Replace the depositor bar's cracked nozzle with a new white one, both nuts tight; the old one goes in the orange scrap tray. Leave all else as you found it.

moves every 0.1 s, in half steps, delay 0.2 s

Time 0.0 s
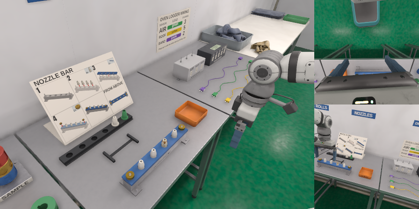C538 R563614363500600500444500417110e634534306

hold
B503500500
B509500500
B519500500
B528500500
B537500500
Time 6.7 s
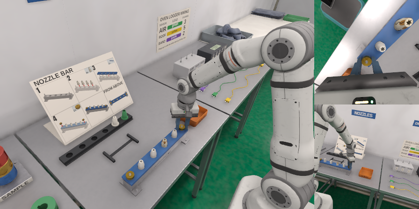C538 R528662417501600500402501479029e571541363

R500500500500382500500
R500500500500382500500
R500498500500382498500
R500498500500382498500
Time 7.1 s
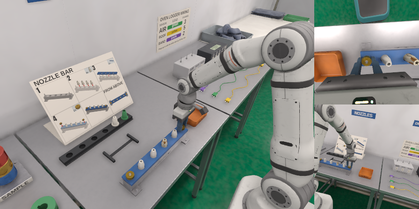C538 R528662418500600501448501415029e571541362

R498498500500382498500
R500498500500382500500
R500498500500382500500
R500498500500382500500
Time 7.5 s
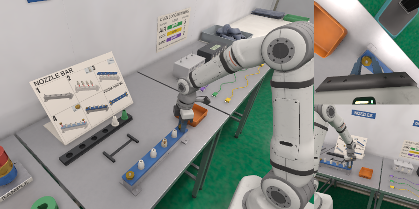C538 R528662417500600501526501403029e571541363

R500498500500380500500
R500500500500380500500
R498500498500382498500
R500500498500382498500
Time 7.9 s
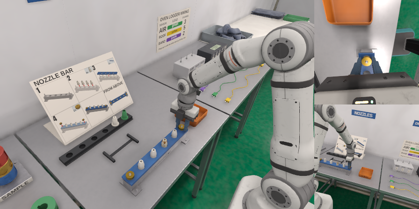C538 R528662417500600501588500453029e571541362

R500500498500390498515
R500500498500426498508
hold
hold
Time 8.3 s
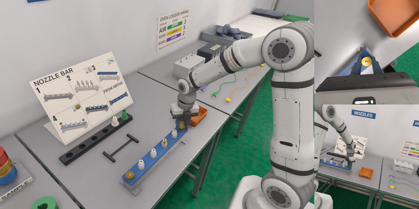C538 R528662417500600501595500530029e571541362

R500500500500508500500
R500498500500550500500
R500498500500596500500
R500498502500624500500
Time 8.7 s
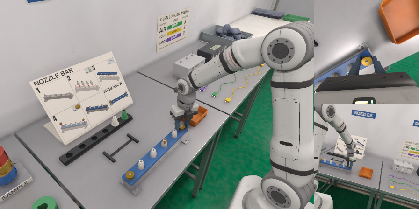C538 R528662417500600501590500543037e571541362

R500500500500628500500
R500500500500630500500
R502500500500630500500
R500500500500630500500
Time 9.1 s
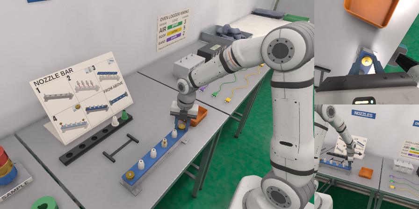C538 R527661417500600500595500469037e571541363

R500500500500630500500
R500500500502630500500
R502500502502630500500
R502498500500628500500
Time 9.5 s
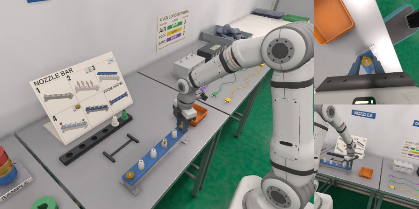C538 R528662417500600500536500407037e571541363

R500500500500628502500
R500500500500630500500
R500500498500630500500
R500500500500630500500
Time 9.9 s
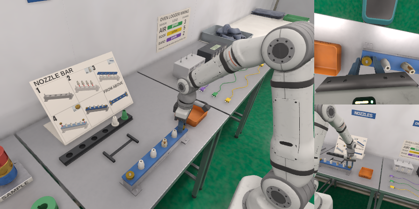C538 R528661418500600500450501413037e571541362

R500500500500630500500
R500500500500630500500
R500500498500630500500
R500500498502630500500
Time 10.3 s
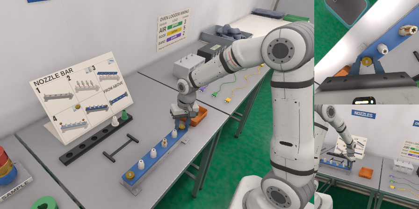C538 R528662417501600500401501485037e571541363

R500500500502630500500
R500500500500628502500
R500500500500628502500
R500498500500630500500
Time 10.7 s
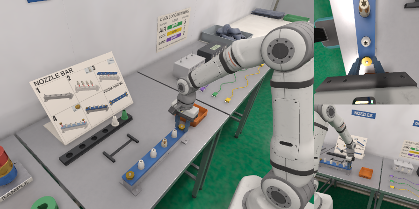C538 R528662417501600500426501568037e571541363

R500498500500630500500
R500500500500630500500
R500500500502622500481
R500498500502580500500
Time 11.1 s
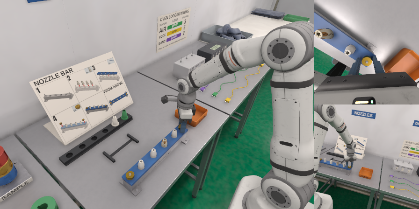C538 R528662417500600500506500600037e571541363

R500498500500534500500
hold
hold
hold
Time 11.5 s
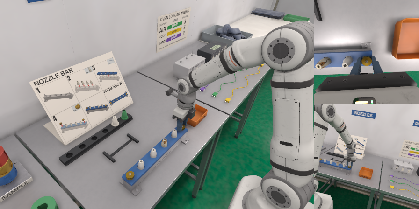C538 R528661417500600500560500580029e571541362

hold
hold
R500500500500450500500
R500500500500400500500
R500500500500372500500
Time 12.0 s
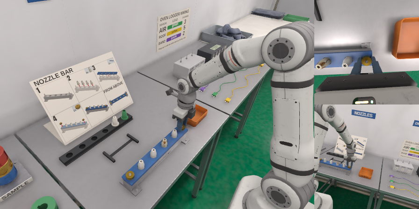C538 R528661417500600500559500581029e571541362

R500500500500372500500
R500500500500370500500
R500500500500370500500
R500500500500370500500
